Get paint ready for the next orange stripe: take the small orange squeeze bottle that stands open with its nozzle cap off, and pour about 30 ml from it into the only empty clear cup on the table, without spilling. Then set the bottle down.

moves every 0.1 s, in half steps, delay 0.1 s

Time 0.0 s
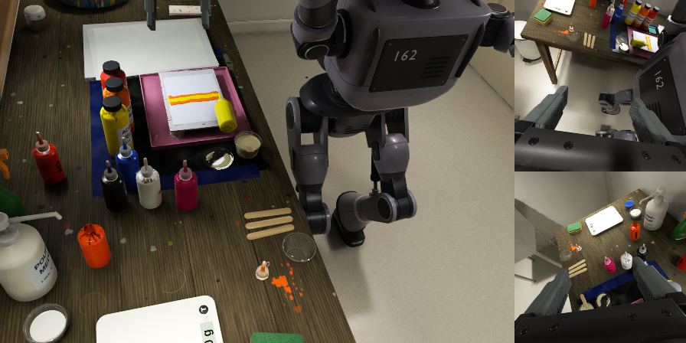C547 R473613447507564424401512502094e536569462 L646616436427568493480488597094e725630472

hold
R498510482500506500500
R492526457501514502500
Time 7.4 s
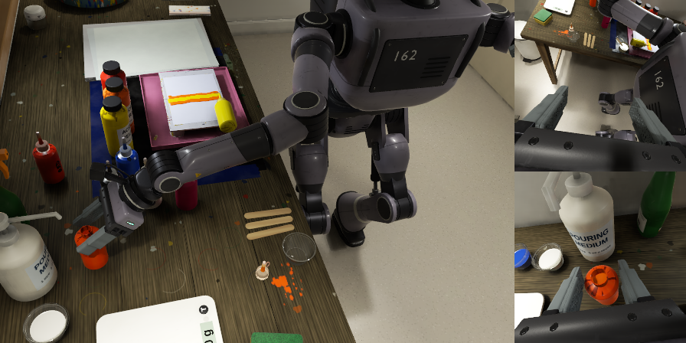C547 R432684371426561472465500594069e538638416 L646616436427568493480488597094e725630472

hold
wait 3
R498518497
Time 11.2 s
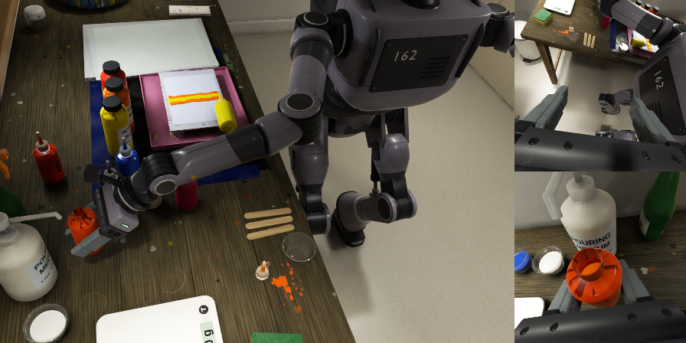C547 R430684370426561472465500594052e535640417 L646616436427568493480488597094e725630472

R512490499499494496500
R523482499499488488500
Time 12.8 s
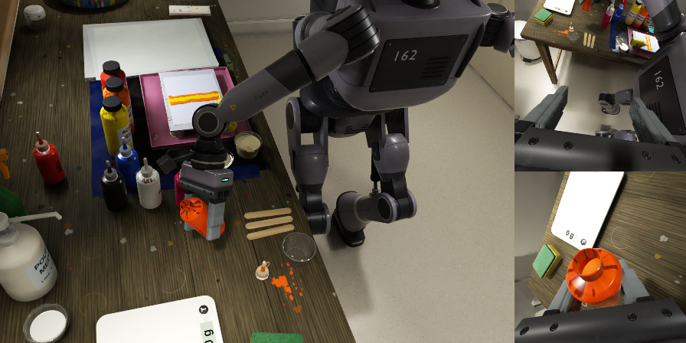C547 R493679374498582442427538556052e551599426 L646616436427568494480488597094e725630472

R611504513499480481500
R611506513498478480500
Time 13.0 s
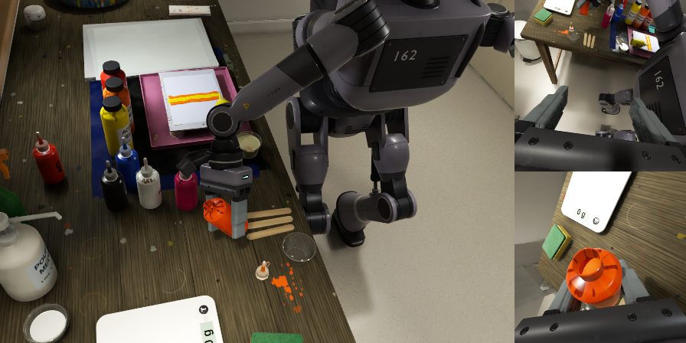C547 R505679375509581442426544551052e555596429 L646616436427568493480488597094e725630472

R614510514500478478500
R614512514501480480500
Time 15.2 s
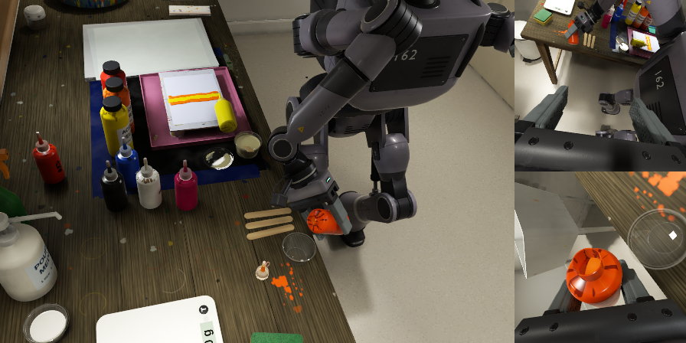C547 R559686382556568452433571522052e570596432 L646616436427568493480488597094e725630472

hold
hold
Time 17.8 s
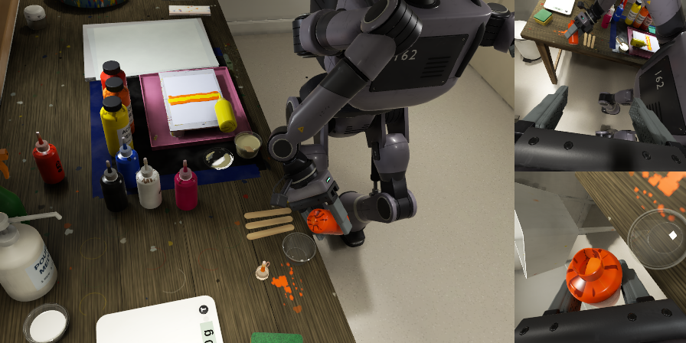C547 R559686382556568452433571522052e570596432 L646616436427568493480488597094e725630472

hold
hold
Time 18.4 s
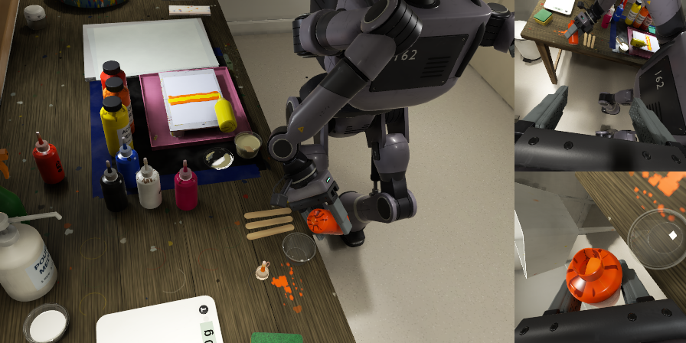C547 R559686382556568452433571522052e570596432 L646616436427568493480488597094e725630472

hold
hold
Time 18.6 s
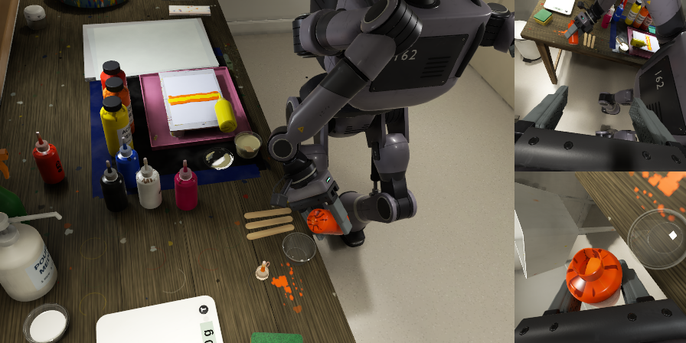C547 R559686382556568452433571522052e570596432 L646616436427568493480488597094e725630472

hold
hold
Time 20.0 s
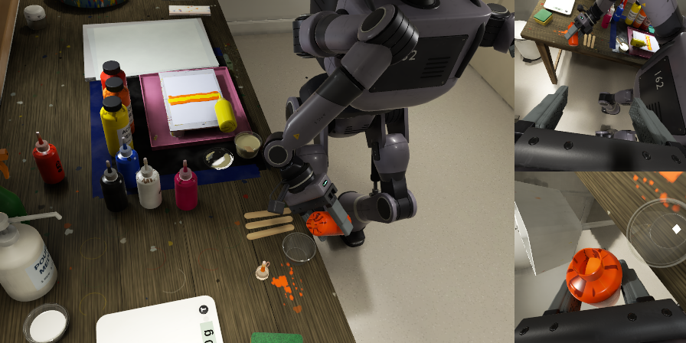C547 R560688382564563456441577526052e569599430 L646616436427568493480488597094e725630472

R507510507516500470500e483542473
R506510505516500470500e477542474
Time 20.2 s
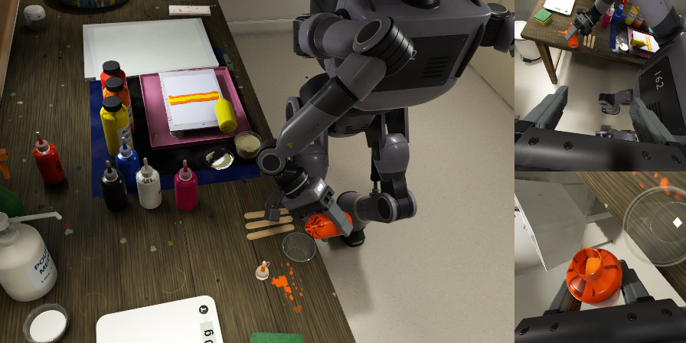C547 R561689383571558460450581531052e568603427 L646616436427568493480488597094e725630472

R504508502517500469500e467534477
R502502503516500470500e462526480
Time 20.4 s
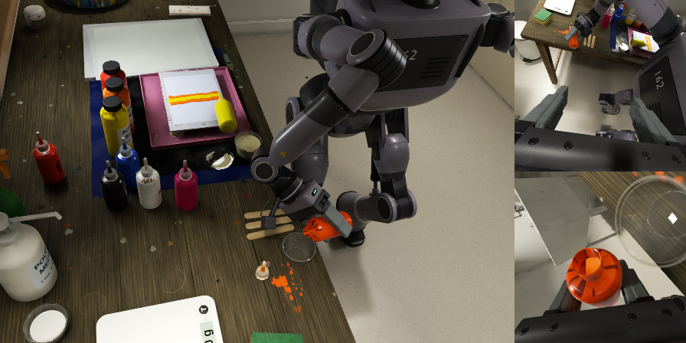C547 R562690383577552463460584536052e565608424 L646616436427568493480488597094e725630472

R501496502514500471500
R501494502513500474500
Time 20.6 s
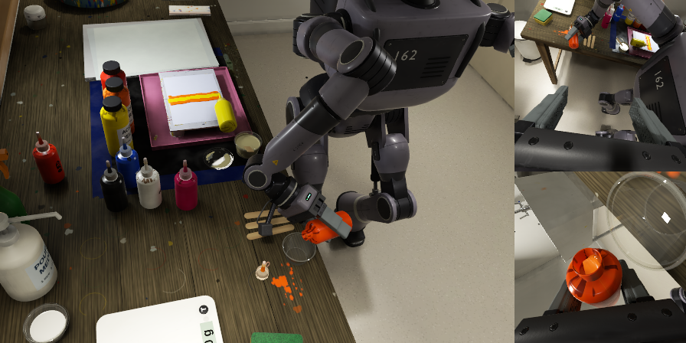C547 R562691384583545466470586541052e561611422 L646616436427568493480488597094e725630472

R500494500509500484500
hold
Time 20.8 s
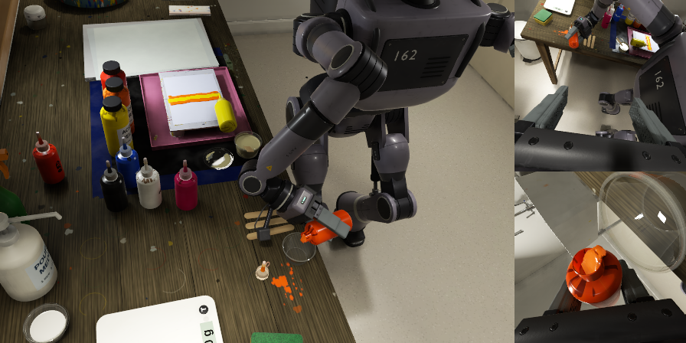C547 R562690384586539468478587545052e557613420 L646616436427568493480488597094e725630472

hold
R500500500
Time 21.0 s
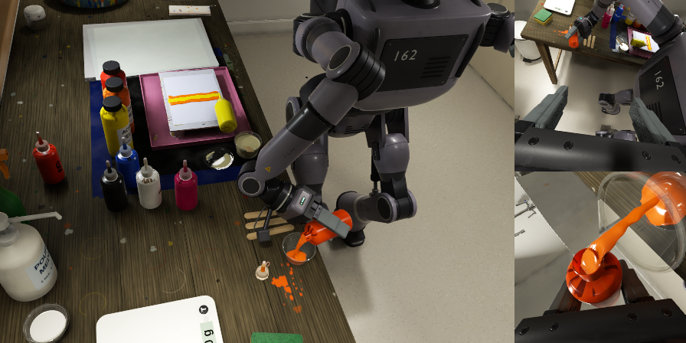C547 R562690384587538468478587545052e556613420 L646616436427568493480488597094e725630472

hold
R499502498497500507500
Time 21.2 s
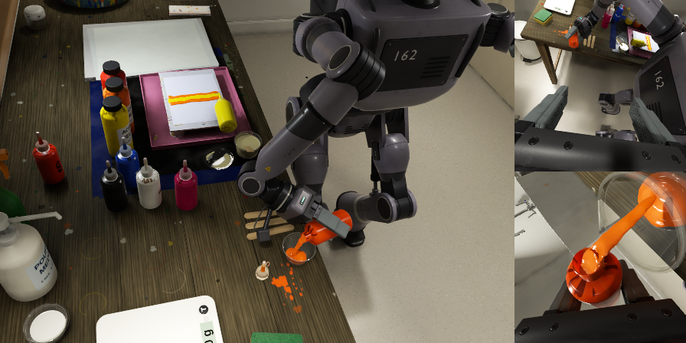C547 R562690384587539468478587545052e556613420 L646616436427568493480488597094e725630472

R495506496491500518500
R491504497485500527500
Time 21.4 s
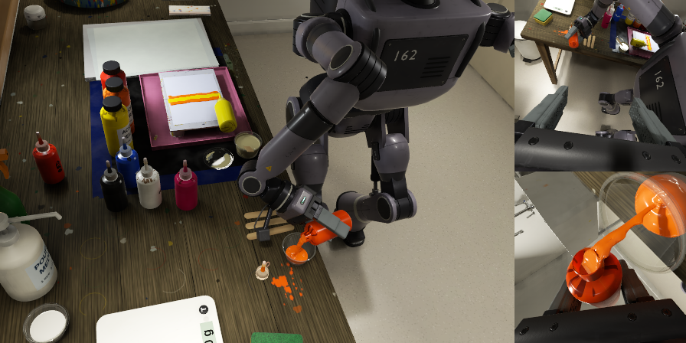C547 R562690383585541468475586544052e557613420 L646616436427568493480488597094e725630472

R488498496483500531500
R488492494483500531500
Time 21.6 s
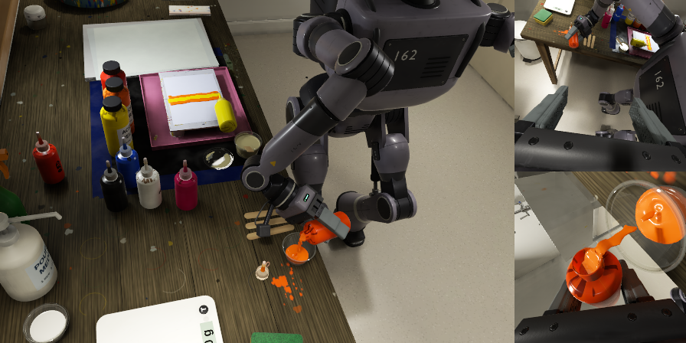C547 R561690383580548465465586538052e560611421 L646616436427568493480488597094e725630472

R490490492483500531500
R491488494484500530500
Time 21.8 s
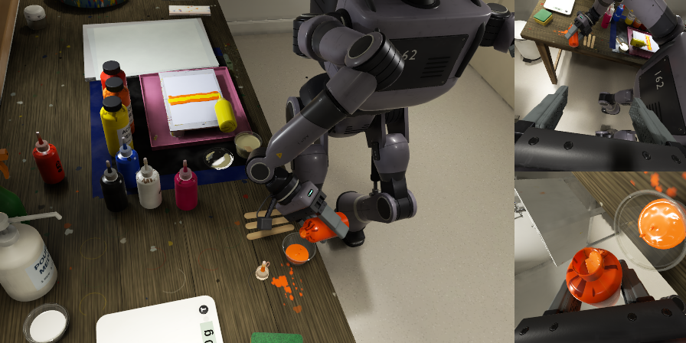C547 R559690382574555462455583533052e565609423 L646616436427568493480488597094e725630472

R491490497484500530500
R489488495483500529500
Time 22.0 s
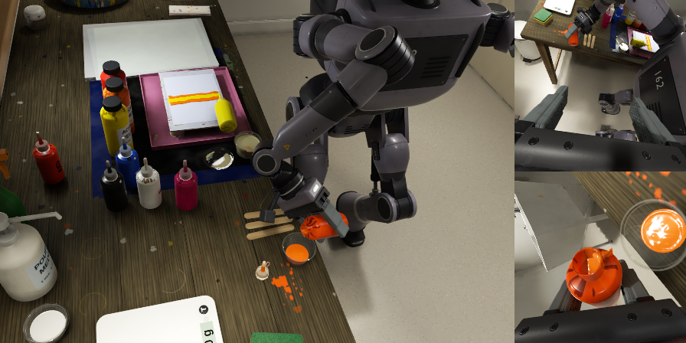C547 R558688382567561458446579528052e569607425 L646616436427568493480488597094e725630472

R489486495485500527500
R492488496490500521500
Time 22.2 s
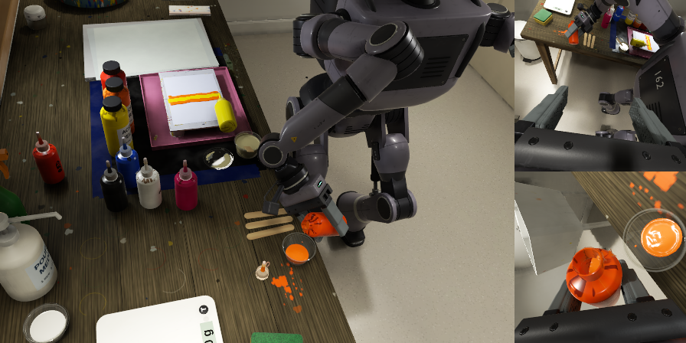C547 R557687381561565454438575524052e574606428 L646616436427568493480488597094e725630472

hold
R499498498498502501500
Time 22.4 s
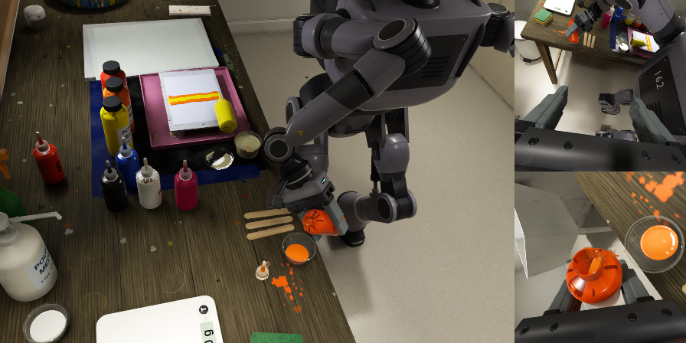C547 R556686381556568453433571521052e577605430 L646616436427568493480488597094e725630472

hold
hold
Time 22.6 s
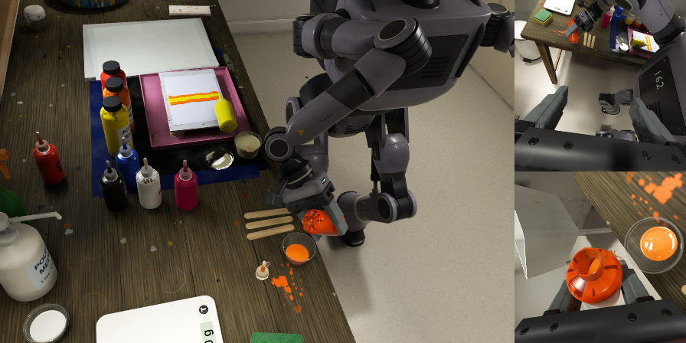C547 R556686381556568452433571522052e578605430 L645616436427568493480488597094e725630472

hold
hold
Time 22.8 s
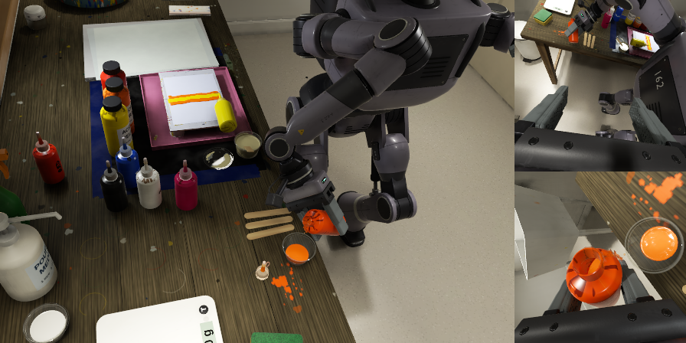C547 R556686381556567452433571522052e578605430 L646616436427568493480488597094e725630472

hold
hold
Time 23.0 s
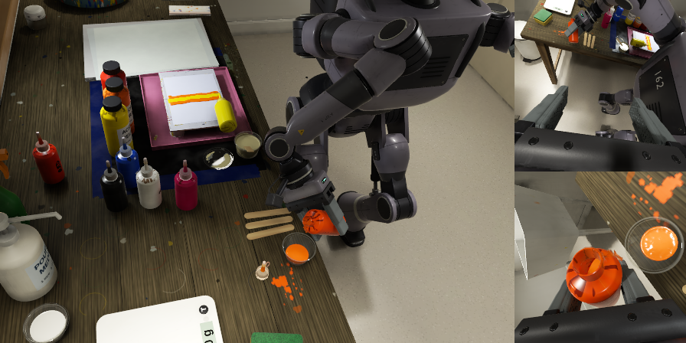C547 R556686381556567452433571522052e578605430 L646616436427568493480488597094e725630472

R500500500
hold
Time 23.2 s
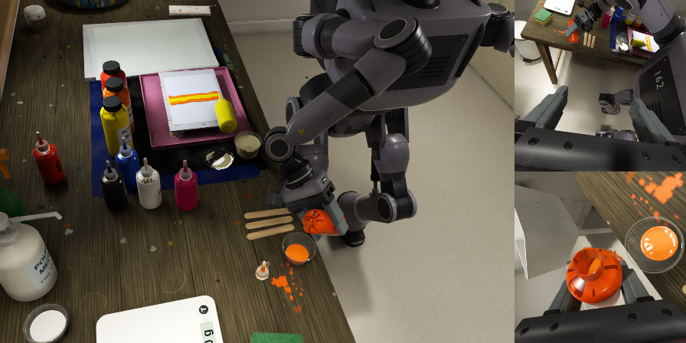C547 R556686381556567452433571522052e578605430 L646616436427568493480488597094e725630472

hold
hold
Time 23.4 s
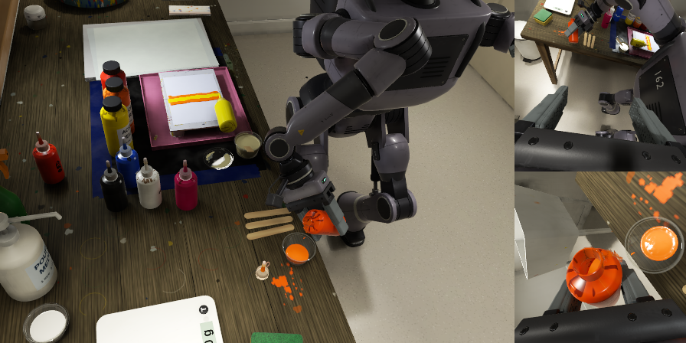C547 R556686381556567452433571522052e578605430 L646616436427568493480488597094e725630472

hold
hold
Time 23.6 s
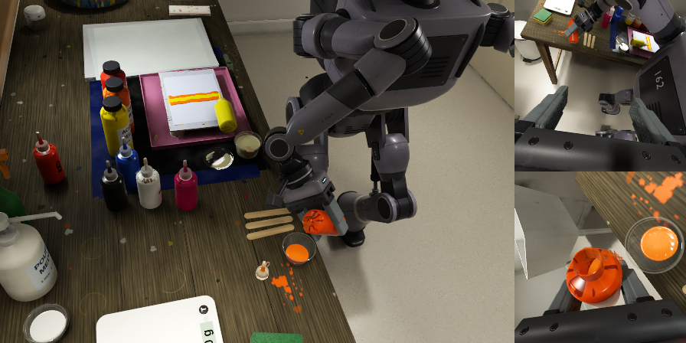C547 R556686381556567452433571522052e578605430 L646616436427568493480488597094e725630472

hold
hold
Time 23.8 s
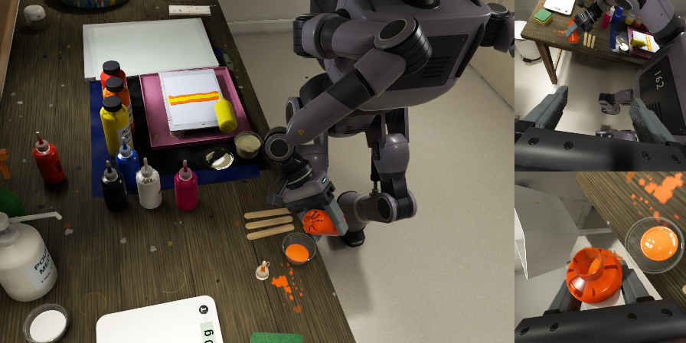C547 R556686381556567452433571522052e578605430 L646616436427568493480488597094e725630472

hold
hold
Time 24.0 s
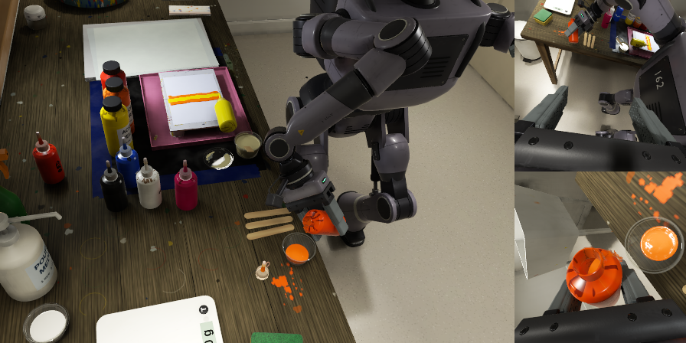C547 R556686381556567452433571522052e578605430 L646616436427568493480488597094e725630472

hold
hold
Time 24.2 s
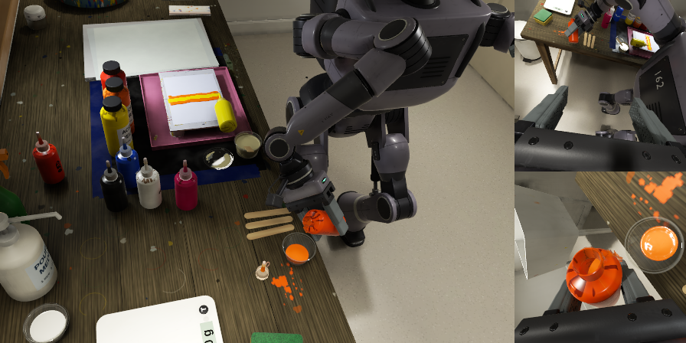C547 R556686381556567452433571522052e578605430 L646616436427568493480488597094e725630472

hold
hold
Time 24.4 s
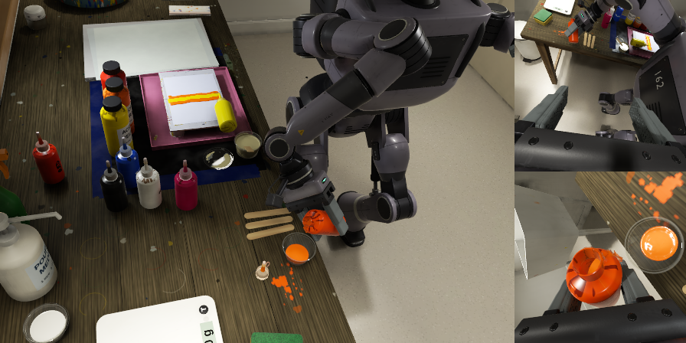C547 R556686381556567452433571522052e578605430 L646616436427568493480488597094e725630472

hold
hold
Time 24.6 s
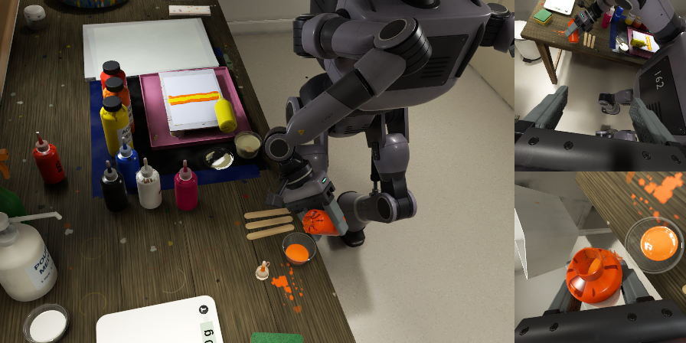C547 R556686381556567452433571522052e578605430 L646616436427568493480488597094e725630472

R508506504506498488500
R516514509513498477500
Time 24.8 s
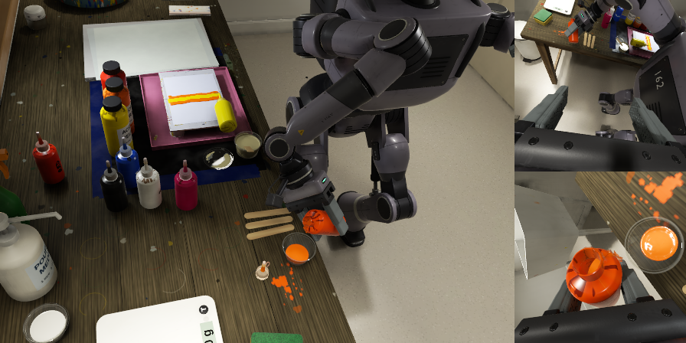C547 R557686381557567452434571522052e578605430 L646616436427568493480488597094e725630472

R518514509516500470500
R518508509517500469500
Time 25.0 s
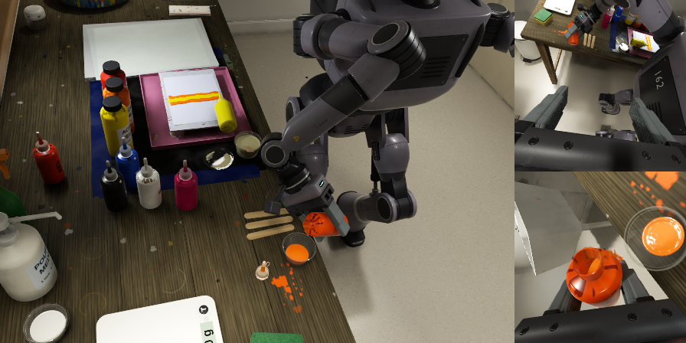C547 R559688382564564456441577526052e575606428 L646616436427568493480488597094e725630472

R516508509517500469500
R510510508517500469500
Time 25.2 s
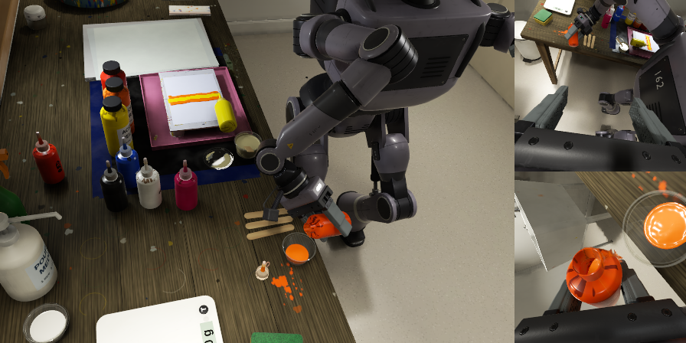C547 R561689383571558460451581531052e571607426 L646616436427568493480488597094e725630472

R506508505516500467500
R504504502515500468500
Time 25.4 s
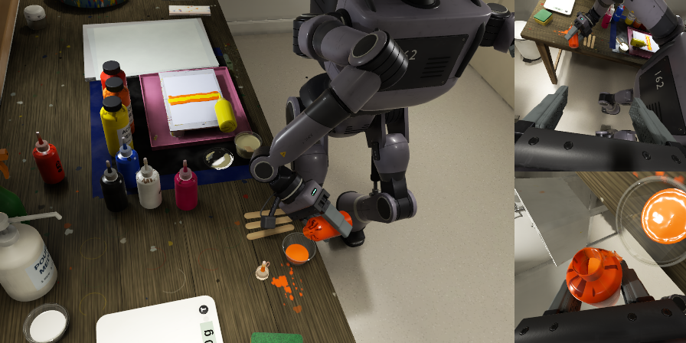C547 R562690383577552463460584536052e566609424 L646616436427568493480488597094e725630472

R503496501514500471500
R503492501515500475500
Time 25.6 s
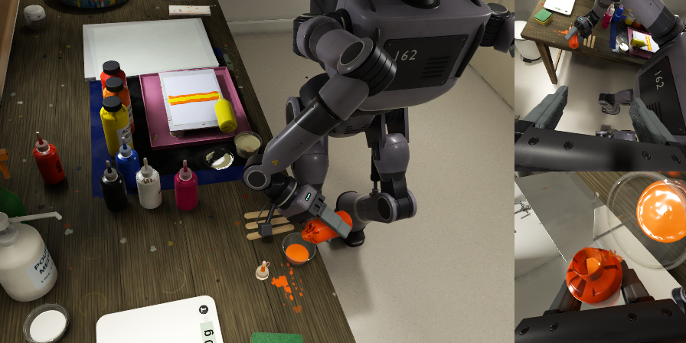C547 R562690384583544466471587541052e561611421 L646616436427568493480488597094e725630472

R500494500509500484500
hold
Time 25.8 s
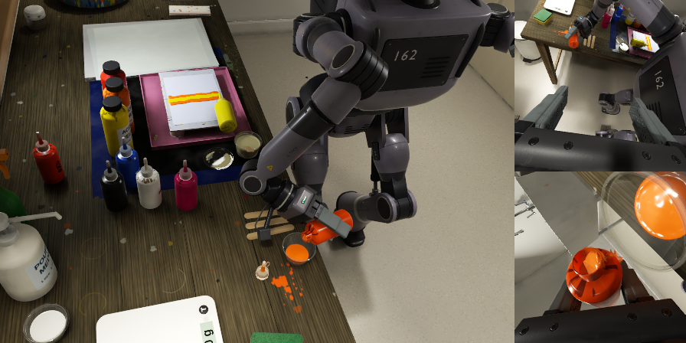C547 R562689384586539468478587545052e558613420 L646616436427568493480488597094e725630472

hold
R500500500499500503500
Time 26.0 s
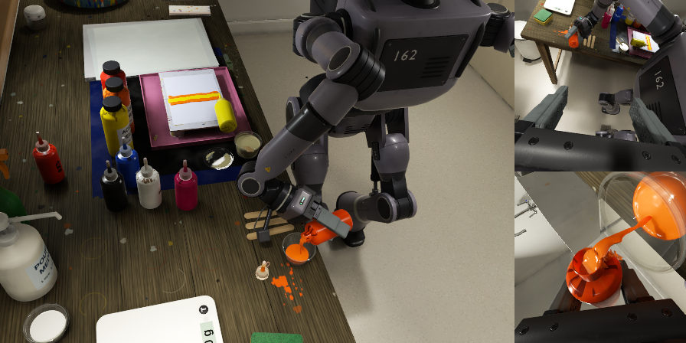C547 R562689384587538468479587545052e556613420 L646616436427568493480488597094e725630472

R496504498495500513500
R492506496487500526500
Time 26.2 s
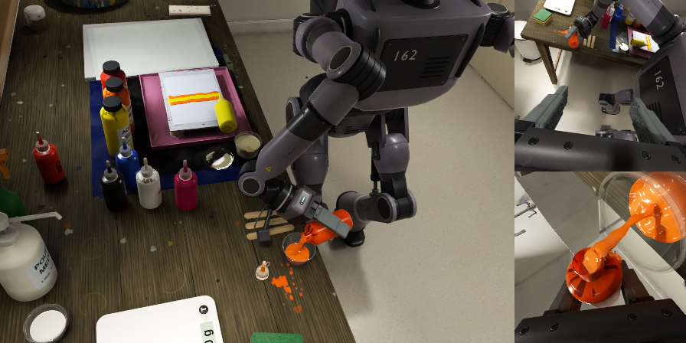C547 R562690384586539468478587545052e557613420 L646616436427568493480488597094e725630472

R489502495483500531500
R487496495483500531500
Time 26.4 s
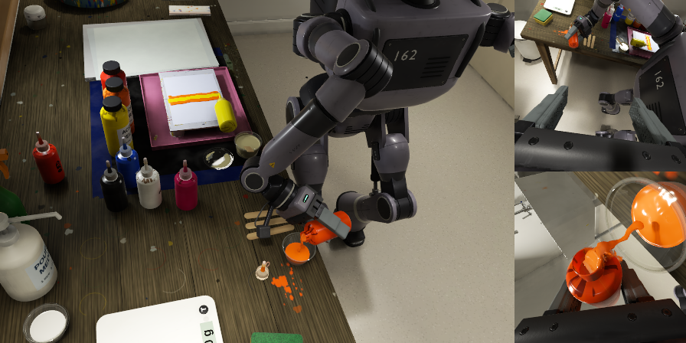C547 R561690383582546466468586540052e560612421 L646616436427568493480488597094e725630472

R488492494484500530500
R491490494484500530500
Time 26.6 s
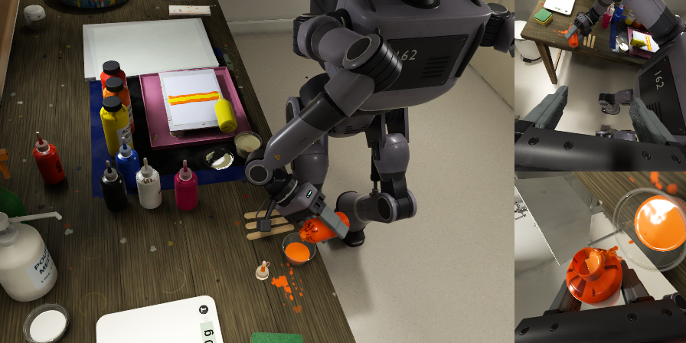C547 R559690382576553463458584535052e564610423 L646616436427568493480488597094e725630472

R491490494483500531500e538478523
R491490494484500530500
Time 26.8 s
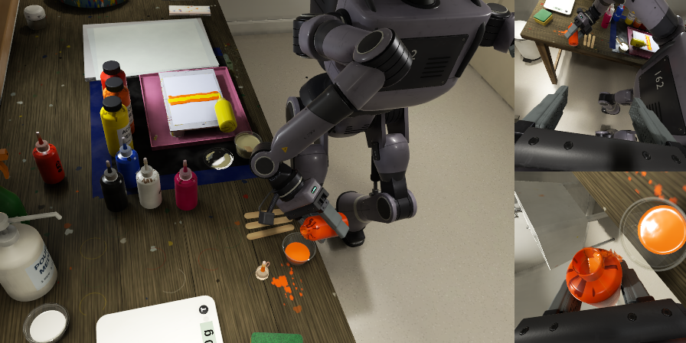C547 R559689382570559459449581530052e568608425 L646616436427568493480488597094e725630472

R491488494486500529500
R492486496487500526500
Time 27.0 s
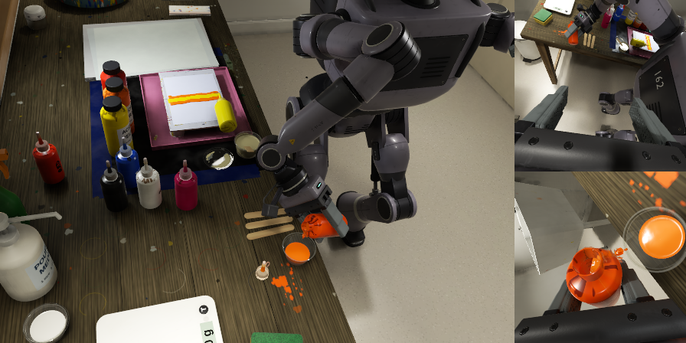C547 R558688381562564456440576525052e572606427 L646616436427568493480488597094e725630472

R496490498491500516500
hold
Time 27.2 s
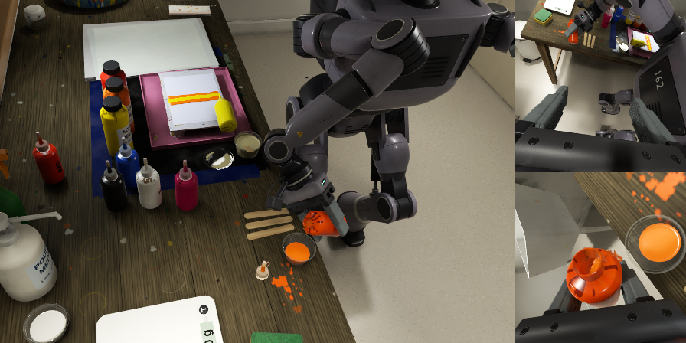C547 R557686381556568453433571522052e577604430 L646616436427568493480488597094e725630472

hold
R500500500
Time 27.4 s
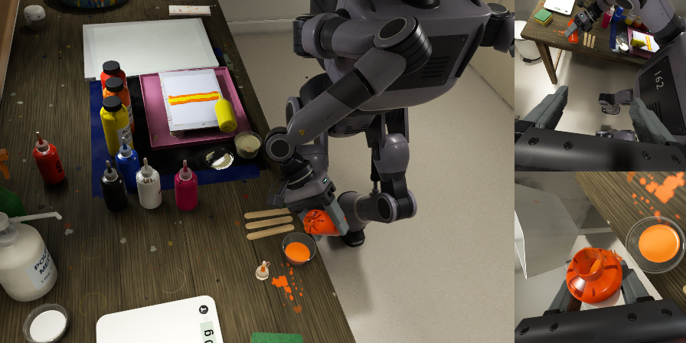C547 R557686381556568452433571522052e578604430 L646616436427568493480488597094e725630472

hold
hold
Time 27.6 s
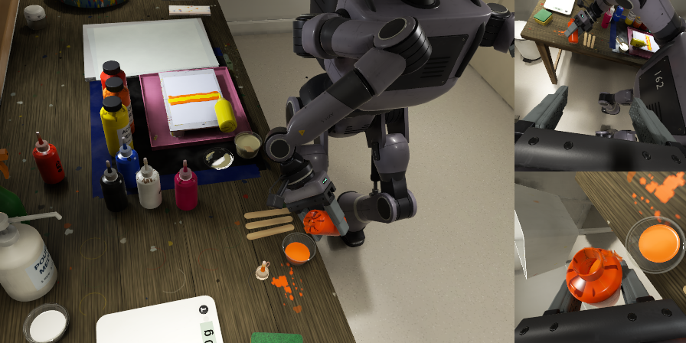C547 R557686381556568452433571522052e578604430 L646616436427568493480488597094e725630472

hold
hold
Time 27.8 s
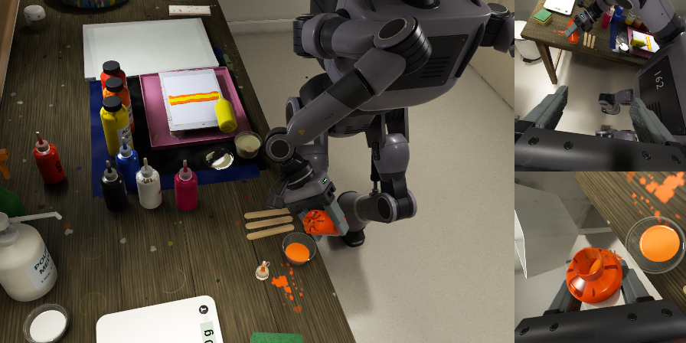C547 R557686381556568453433571522052e578604430 L646616436427568493480488597094e725630472

hold
hold
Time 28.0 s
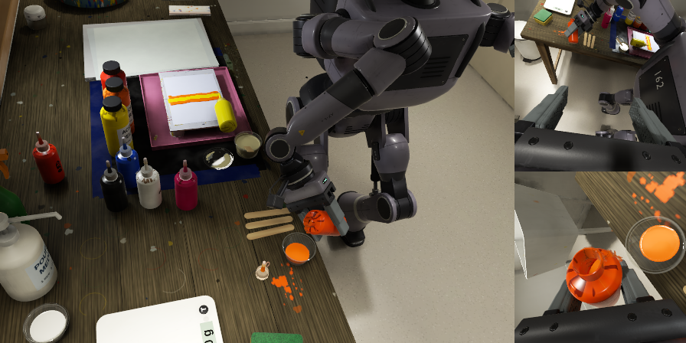C547 R557686381556568453433571522052e578604430 L646616436427568493480488597094e725630472

hold
hold
